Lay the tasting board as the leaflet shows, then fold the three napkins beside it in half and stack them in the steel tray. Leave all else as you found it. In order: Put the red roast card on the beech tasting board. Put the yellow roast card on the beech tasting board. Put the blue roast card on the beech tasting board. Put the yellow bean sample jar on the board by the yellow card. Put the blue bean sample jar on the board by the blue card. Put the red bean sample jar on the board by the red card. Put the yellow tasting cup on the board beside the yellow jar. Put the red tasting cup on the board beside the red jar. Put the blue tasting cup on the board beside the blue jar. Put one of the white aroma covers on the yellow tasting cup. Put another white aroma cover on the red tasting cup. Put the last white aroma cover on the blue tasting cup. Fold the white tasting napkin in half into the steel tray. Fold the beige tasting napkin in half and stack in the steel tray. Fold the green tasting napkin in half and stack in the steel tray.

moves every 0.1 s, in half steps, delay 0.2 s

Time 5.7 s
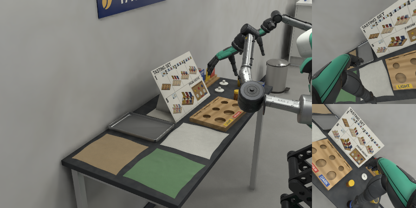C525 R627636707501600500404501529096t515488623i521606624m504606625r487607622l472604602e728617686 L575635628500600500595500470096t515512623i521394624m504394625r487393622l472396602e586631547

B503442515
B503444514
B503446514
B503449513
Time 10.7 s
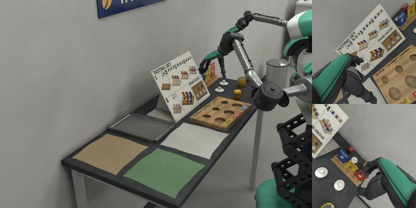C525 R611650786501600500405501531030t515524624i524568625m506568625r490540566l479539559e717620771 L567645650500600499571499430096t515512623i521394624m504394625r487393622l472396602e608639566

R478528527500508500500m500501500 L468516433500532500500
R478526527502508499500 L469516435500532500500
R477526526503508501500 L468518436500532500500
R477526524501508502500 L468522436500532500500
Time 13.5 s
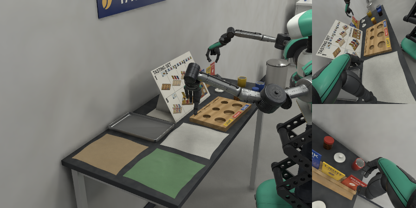C525 R591679808500600500415500552030t515524625i524569625m506569625r490540566l478539560e694641776 L540662595500600500483500401096t515512623i521394624m504394625r487393622l472396602e610640562

R500520500
R502508499
hold
hold
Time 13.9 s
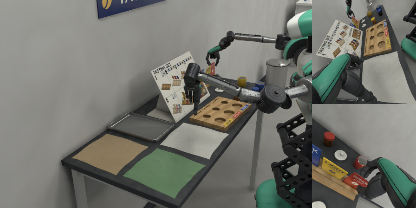C525 R591685809500600500415500552030t515524625i524569625m506569625r490540566l478539560e695641776 L540662595500600500483500401096t515512623i521394624m504394625r487393622l472396602e610640562

R500500500
Rt500503500i500498500m500497500
Rt500506500i500496500m500495500
Rm500495500
Rt500505500i500496500m500495500
Rt500504500i500496500m500495500
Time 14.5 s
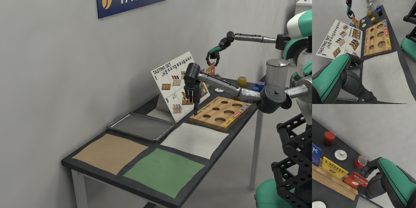C525 R591685809500600500415500552026t515527625i524567625m506567625r490540566l478539560e695641776 L540662595500600500483500401096t515512623i521394624m504394625r487393622l472396602e610640562

Rt500505500i500496500m500495500
Rt500505500i500496500m500495500
Rt500505500i500496500m500495500
Rt500505500i500496500m500495500
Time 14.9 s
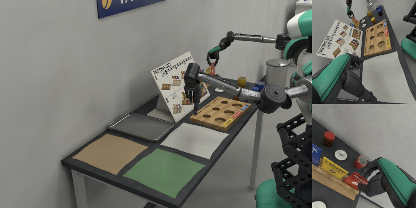C525 R591685809500600500415500552014t515533625i524562625m506561625r490540566l478539560e695641776 L540662595500600500483500401096t515512623i521394624m504394625r487393622l472396602e610640562

Rt499505500i500495500m500495500
Rt499505500i500495500m500495500
Ri500495500m500498500
Rt500500499i500495500m500500499
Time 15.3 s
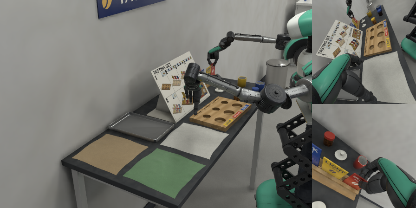C525 R591685809500600500415500552003t515538625i524558625m506555626r490540566l478539560e695641776 L540662595500600500483500401096t515512623i521394624m504394625r487393622l472396602e610640562

Rt501510496i499497498m499495497l501500499
Rt503525489i497491495m499488493r500501498l501500497
Rt505538480i496485492m498482490r500500497
Rt506540478i496482492m498481489r500500497
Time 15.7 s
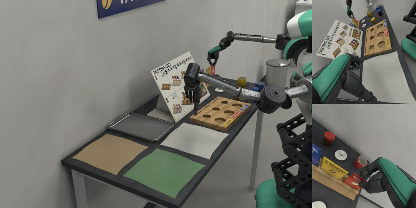C525 R591685809500600500415500552000t515539625i524553626m506554625r490540566l478539560e695641776 L540662595500600500483500401096t515512623i521394624m504394625r487393622l472396602e610640562

Rt505538478i496482491r500500497l501500497
Rm497480488r500500497
Ri499481491r500500497
Ri500481491r500500497l500500498
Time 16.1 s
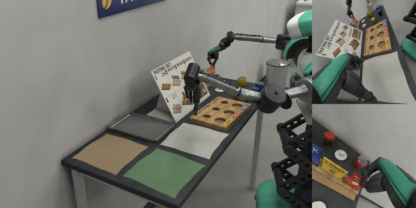C525 R591685809500600500415500552000t515542624i520554625m507554625r490540562l479539557e695641776 L540662595500600500483500401096t515512623i521394624m504394625r487393622l472396602e610640562

hold
Ri497482491r500501497l500500498
hold
R500494500
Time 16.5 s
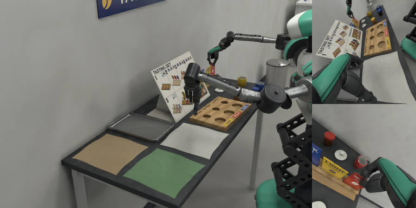C525 R591685809500600501415500552000t515542624i523554625m507554625r490540559l479539554e695641776 L540662595500600500483500401096t515512623i521394624m504394625r487393622l472396602e610640562

R501490497i492485492r499501499l500501499
R501480497
R501470497
R501460497i501482491r500502499l500501499
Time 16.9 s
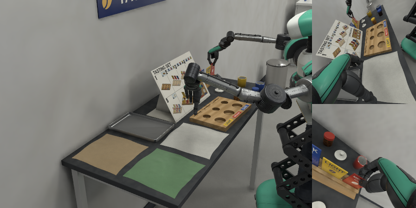C525 R591684809500600501415500552000t515542624i525553625m507553625r490541557l479539552e695641776 L540662595500600500483500401096t515512623i521394624m504394625r487393622l472396602e610640562

R502456495
R510464481
R520472465t503538478i495484493l500501500
R528482446
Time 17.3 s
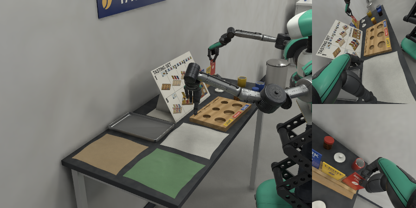C525 R591677808500600501415500552000t516541624i524553625m507553625r490543556l478541551e695640776 L540662595500600500483500401096t515512623i521394624m504394625r487393622l472396602e610640562

R534488432
R536492424i501479489m498482489
R534492420
R529494419
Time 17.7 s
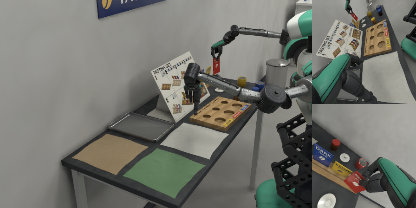C525 R596673798500600501415500552000t515542624i517554625m506552625r490543556l478542551e702632776 L540662595500600500483500401096t515512623i521394624m504394625r487393622l472396602e610640563

R519494417499502498500t502538478i497482491
R506496418i496484492
R492500418497504499500
R481502417
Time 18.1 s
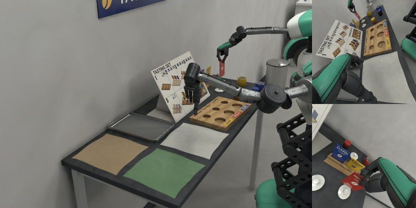C525 R602671781500600501415500553000t516541624i524553625m506552625r490543556l478542551e709624774 L540662595500600500483500401096t515512623i521394624m504394625r487393622l472396602e610640563

R475502416500504500500t503537479i500479490
R474498414500504500500
R475496411500504500500e415582498
R476496413499504498500t501537478i497483492
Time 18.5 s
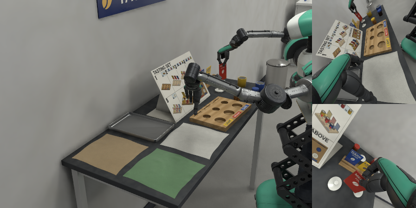C525 R599672763500600501416500555000t515542624i519555625m506552625r490543556l478542551e701633776 L540662595500600500483500401096t515512623i521394624m504394625r487393622l472396602e610640562

R476496413t501538478i496485493
R474500414500504500500i495487494m498481488
R471502416i493490495m498479487
R468506415500502500500i494488494
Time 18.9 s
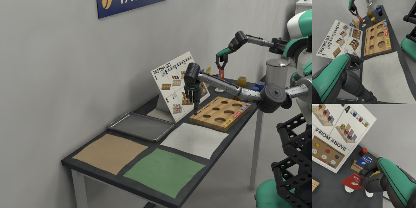C525 R594671745501600500418501557000t515541624i528552624m506554626r490543556l478542551e684649774 L540662595500600500483500401096t515512623i521394624m504394625r487393622l472396602e610640563

R465508414t504537478i495485493
R462510416
R461512419e425504458
R460512422e432486462
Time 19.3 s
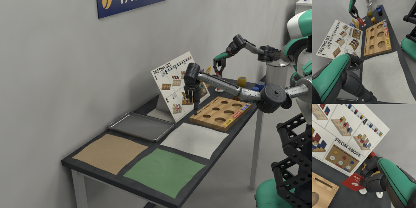C525 R587672727501600500419500559000t514542624i524554625m506554626r490543556l478542551e665658766 L540662595500600500483500401096t515512623i521394624m504394625r487393622l472396602e610640563

R460510422e436476462
R462508421e440476455
R463508422e443476453
R465504430e449484452
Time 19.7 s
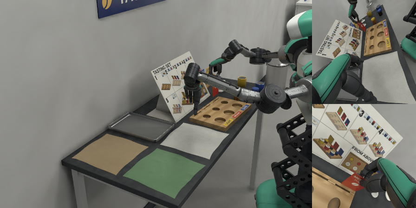C525 R579674710501600500419500559000t514542624i525554625m506554626r490543556l478542551e649657757 L540662595500600500483500401096t515512623i521394624m504394625r487393622l472396602e610640562

R467502438e456480456
R470502448e464476463
R474502455e470480466
R481500465t505537479i495483492
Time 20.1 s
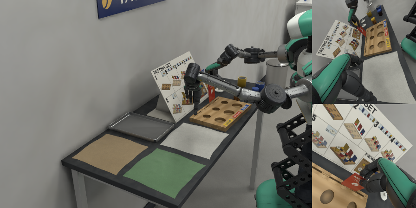C525 R571676696501600501419500559000t514542624i525554625m506554626r490543556l478542551e639653747 L540662595500600500483500401096t515512623i521394624m504394625r487393622l472396602e610640562

R485500472
R488502482
R492502489
hold
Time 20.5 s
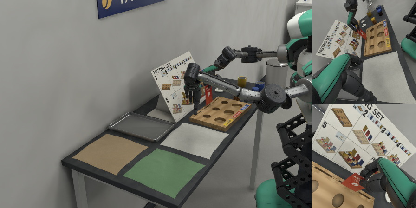C525 R567676688501600500419500559000t514542624i523554625m506554626r490543556l478542551e633650741 L540662595500600500483500401096t515512623i521394624m504394625r487393622l472396602e610640562

hold
hold
R500500500t505536479i497482491
hold
R502500499501500502500
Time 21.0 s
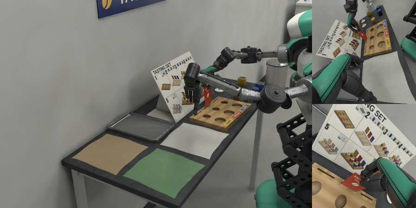C525 R565676686501600500419500559000t514542624i523554625m506554626r490543556l478542551e633650739 L540662595500600500483500401096t515512623i521394624m504394625r487393622l472396602e610640562

R503502501i500479490
R503504501502500504500i501479489m499482488
R503506501505500504500
R504508498506498506500t502537479i497481491
